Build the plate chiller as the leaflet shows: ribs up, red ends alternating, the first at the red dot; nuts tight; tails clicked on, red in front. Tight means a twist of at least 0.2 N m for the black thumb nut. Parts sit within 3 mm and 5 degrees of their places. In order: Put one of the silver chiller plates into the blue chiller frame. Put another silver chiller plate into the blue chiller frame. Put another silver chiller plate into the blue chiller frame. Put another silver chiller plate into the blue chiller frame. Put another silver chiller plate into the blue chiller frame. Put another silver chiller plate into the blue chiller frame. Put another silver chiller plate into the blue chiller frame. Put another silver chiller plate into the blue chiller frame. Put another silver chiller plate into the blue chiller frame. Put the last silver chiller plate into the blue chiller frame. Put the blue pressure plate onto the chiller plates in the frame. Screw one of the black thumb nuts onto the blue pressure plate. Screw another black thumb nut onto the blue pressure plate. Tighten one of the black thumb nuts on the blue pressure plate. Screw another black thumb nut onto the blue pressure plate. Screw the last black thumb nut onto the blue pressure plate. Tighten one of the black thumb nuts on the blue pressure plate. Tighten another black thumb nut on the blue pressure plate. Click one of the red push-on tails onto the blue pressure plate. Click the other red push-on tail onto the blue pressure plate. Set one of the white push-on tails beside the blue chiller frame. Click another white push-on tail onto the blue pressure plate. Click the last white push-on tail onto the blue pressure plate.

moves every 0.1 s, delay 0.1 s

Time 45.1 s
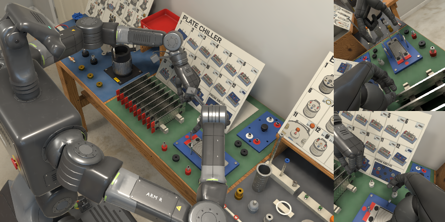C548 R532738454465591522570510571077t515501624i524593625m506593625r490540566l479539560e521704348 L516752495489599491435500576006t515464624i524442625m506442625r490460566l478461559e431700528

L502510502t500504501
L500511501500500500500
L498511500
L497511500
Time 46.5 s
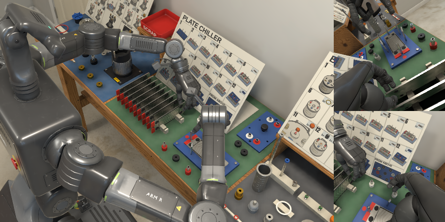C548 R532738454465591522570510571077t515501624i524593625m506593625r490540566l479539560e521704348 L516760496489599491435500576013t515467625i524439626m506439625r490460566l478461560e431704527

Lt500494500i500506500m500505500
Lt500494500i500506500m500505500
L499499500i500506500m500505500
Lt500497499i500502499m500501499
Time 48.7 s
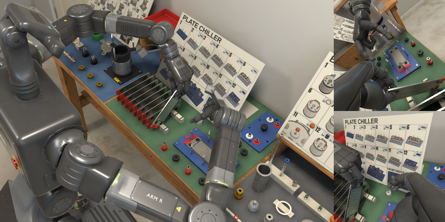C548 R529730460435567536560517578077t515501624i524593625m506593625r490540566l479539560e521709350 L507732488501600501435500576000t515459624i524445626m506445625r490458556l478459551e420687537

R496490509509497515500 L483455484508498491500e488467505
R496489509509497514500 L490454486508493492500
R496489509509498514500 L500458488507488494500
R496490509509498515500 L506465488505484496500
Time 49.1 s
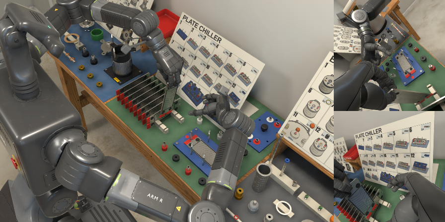C548 R527725464421547541554518582077t515501624i524593625m506593625r490540566l479539560e520714354 L502714483513598513430499572000t515459624i524445625m506445625r490458556l478459551e417673537

R495490509509498515500 L510472488504482497500
R494491509509498515500 L511473488504482497500
R494490509509498514500 L510475490504483497500
R494490510509497514500 L509478491504484497500
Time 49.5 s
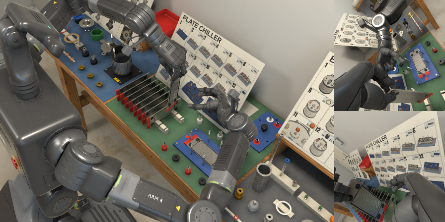C548 R525721468413523543547519586077t515501624i524593625m506593625r490540566l479539560e519721359 L507702478513597522415499552000t515459624i524445625m506445625r490458556l478459551e423662531

R491491511509497513500 L506483494503488497500e508479485
R486492512507498512500 L504487496502492498500
R484493510505499509500 L502492498501495499500
R484494508 L500495499501497499500
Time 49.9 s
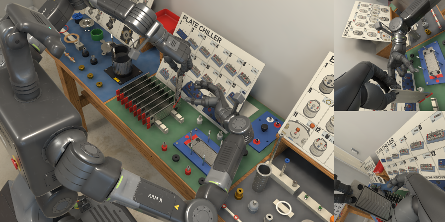C548 R521717473409502541541517590077t515501624i524593625m506593625r490540566l479539560e517727364 L510697476511595528407500538000t515459624i524445625m506445625r490458556l478459551e425656526

R488498506501500502500 L499497499
R492499504
R495499502500500500500
hold
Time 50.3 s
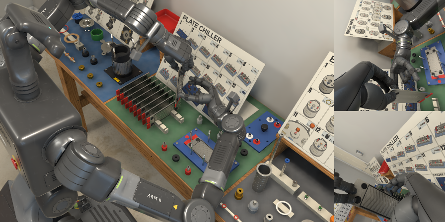C548 R517716475409498541540516590077t515501624i524593625m506593625r490540566l479539560e516728364 L510696476511595528407500536000t515459624i524445625m506445625r490458556l478459551e426655526

hold
hold
R497500504505499499500t500502500i500499500
R496501508509499499500t500507501i499497501m500497500r500500499l500500499
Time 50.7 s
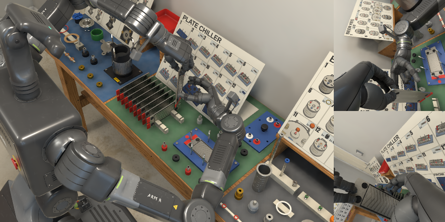C548 R517716475409499541540516590077t515501624i524593625m506593625r490540566l479539560e516729365 L510696476511595528407500536000t515459624i524445625m506445625r490458556l478459551e426655526

R493502509509499499500t500503500i500498500m500498500r500500499l501500500
R491500508506499499500t500503500
R489499506t500506500i500497500m500497500r500500498l500500499e498502504
R490498504501500500500t500499500i500501500m500499500r500500501l499500500
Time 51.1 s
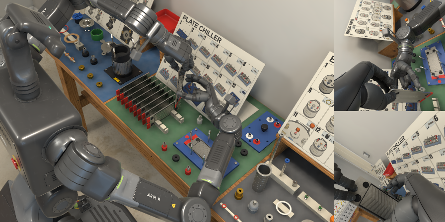C548 R515717478408496539539505592070t515505625i524591626m506591625r490540566l479539559e514733369 L510696476511595528407500536000t515459624i524445625m506445625r490458556l478459551e426655526

R493498502i500499500r500500501l500500501
Rl500500501
hold
Rt500499500
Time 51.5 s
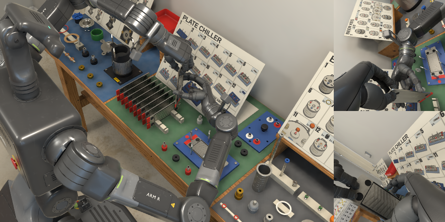C548 R513717479408495539539505592070t515505625i524589626m506590625r490540566l479539560e514733369 L510696476511595528407500536000t515459624i524445625m506445625r490458556l478459551e426655526

Rt500502500i500498500m500497500
Rt500504500i500496500m500495500
Ri500496500
Rt500504500i500496500m500495500
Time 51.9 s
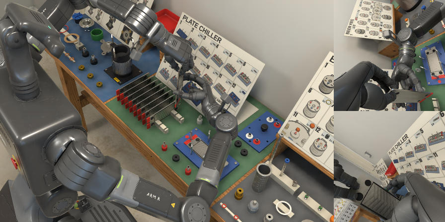C548 R513717479408495539539505592065t515507625i524587626m506586625r490540566l478539560e514733369 L510696476511595528407500536000t515459624i524445625m506445625r490458556l478459551e426655526

Rt500504500i500496500m500495500
Ri500495500m500495500
Rt500504500i500495500m500495500
Rt500499500i500495500m501500500
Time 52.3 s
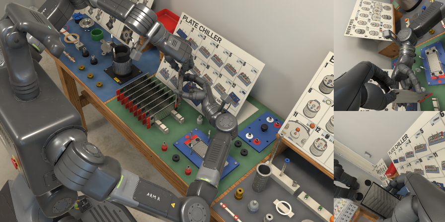C548 R513717479408495539539505592057t515510625i524582626m506582626r490540566l478539560e514733369 L510696476511595528407500536000t515459624i524445625m506445625r490458556l478459551e426655526

Rt500501500i500499500m500499500
Rt500506500i500498500m500497499r500500499l501500499
Rt500512499i499497499m500495498r500500497l501500497
Rt500512499i499496499m500495499
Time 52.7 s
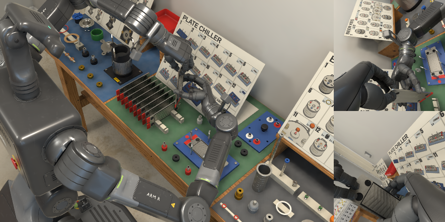C548 R513717479408495539539505592056t515510625i524581626m506580625r490540565l479539559e514733369 L510696476511595528407500536000t515459624i524445625m506445625r490458556l478459551e426655526

Rt500512499i499495499m500494499r500500497
Ri500494500r500500497l501500497 Lt502487495i498508497m500507496r500499500l500499500
Rm500493499
Rr500500497
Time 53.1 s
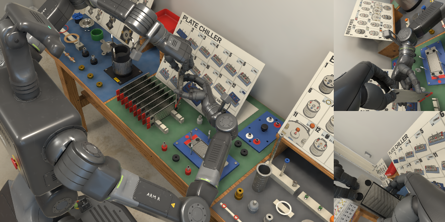C548 R513717479408495539539505592055t515511624i524580625m506580625r490540561l479539555e514733369 L510696476511595528407500536000t515460624i524446625m507445625r490457556l478458551e426655526

Rr500500497l500500498
Lt501490497i499505498m499505498
L498495501t500497499i500502499m500502499
Rt501511499r500501498l500501498 L498490501t500501500i500499500m500499500
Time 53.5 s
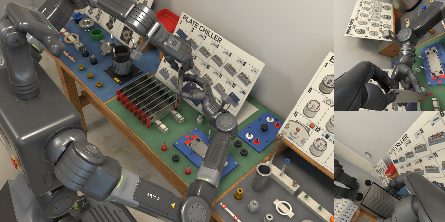C548 R513717479408495539539505592055t515511624i524580625m507580625r490540559l479539553e514733369 L510696476511595528407500536000t515461625i524446625m506445625r490457556l478458551e426655526

L499483500t500501500i500499500m500498500
R499499500500500499500 L499478500t500501500i500498500m500498500
R501501497498501496500r499501499l500501499 L498478500t500504500i500497500m500496500r500501501l500501501
R503503493495502493500 L497481500t500506500i500494500m500495500r500501502l501502503
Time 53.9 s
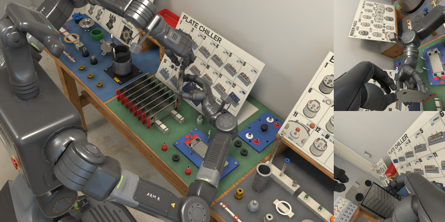C548 R513718479408498540539505592055t515510624i524580625m506580625r490541557l479540552e514732368 L511688476512595528407500536004t515462625i524443625m507443625r490457556l478458551e425652524

R506504489493503489500 L493489501499502501500r500502506l501503504
R507505487491503486500r500502499l500501500 L487495503499505501500r500501505l500501504
R507507487489504484500 L479500505498508501500l500501502
R506507487489504484500 L473502506497511502500r500500502l500500502
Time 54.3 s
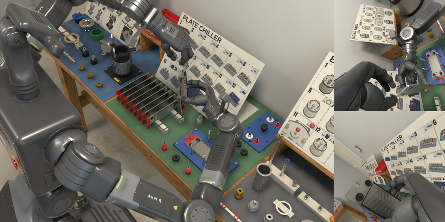C548 R516721474412519543545509589055t515510624i524580625m506580625r490542556l478542551e517725361 L506686477512596526409500542013t515467625i524439625m506439625r490459562l478460556e422653527

R506507487489504484500 L470503506496512503500r500500502
R506508487489504484500 L470506505496512503500l500500502
R507508486489504484500 L472513504496512503500r500500502
R508508486489504484500 L475522504497511503500r500500502l500500502e481519517
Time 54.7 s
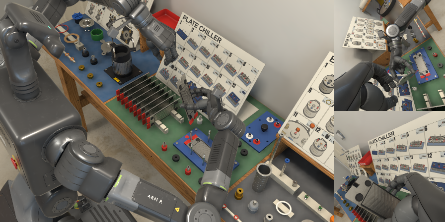C548 R520726468422545543552511584055t515510624i524580625m506580625r490543556l478542551e519717354 L495689479513597519418499557014t515467625i524439625m506439625r490459564l478461558e414659535

R508508487489504484500 L480528503497509502500e485518513
R507508487489504484500 L485531502498507502500r500500502l501500501
R506507487489504484500 L489533500498506501500l501500501
R506507486489504484500t503512499 L492535498498504501500
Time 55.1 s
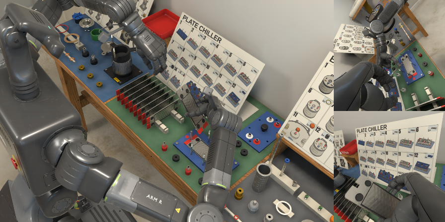C548 R524731462437568538560512579055t515510624i524580625m506580625r490543556l478542551e520710350 L488702479512598515425499566014t515467625i524439625m506439625r490459566l479461559e408668540

R506507487489503484500 L494536498499504501500
R506508487489503484500e502487496 L494535498499504501500
R506509488489504484500 L494536498499504501500
R506509488489504484500 L493536498499504501500
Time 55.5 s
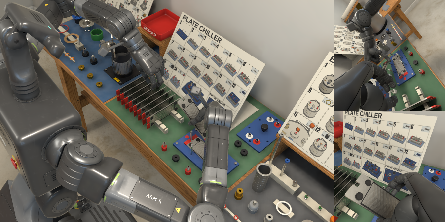C548 R528736457456585529567509574055t516511624i524580626m506580625r490543556l478542551e521705347 L486717478511599512429499570014t515467625i524439625m506439625r490459566l479461560e408677542

R506509488489504485500 L493535498499504500500e495518504
R506509488489504485500t500511499 L493535498498503500500
R506509488489504484500 L494536499499503501500
R506509489489504484500 L495536499499503501500
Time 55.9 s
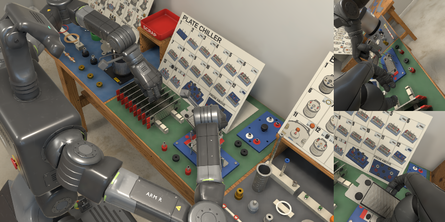C548 R532741451478596516572505569055t516510624i524580626m506580625r490543556l478542551e521704348 L484733477511599510433500574014t515467625i524439625m506439625r490459566l479461560e406685544

R505510490489503485500 L497534500
R505511491490503487500 L499532501499502500500
R503515493493502490500 L499526501
R502519494495502493500 L498521500
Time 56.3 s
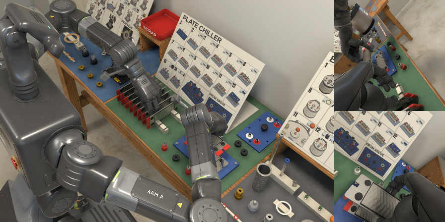C548 R535747447497600504576500565055t516510624i524580626m507580625r490543556l478542551e521705350 L484746477510599508435500576014t515467625i524439625m506439625r490459566l479461560e406693544

R500518496 L498514500e500505500
R499513498499500498500 L498509500
R499508500 L499505500
R499503500 L499503500
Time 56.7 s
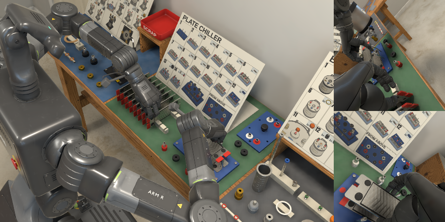C548 R535753446500600501576499565055t516510624i524580626m507580625r490543556l478542551e521708350 L483751477510599509435500576014t515467625i524439625m506439625r490459566l479461560e406695544

hold
Rt499512499m500495499
hold
hold
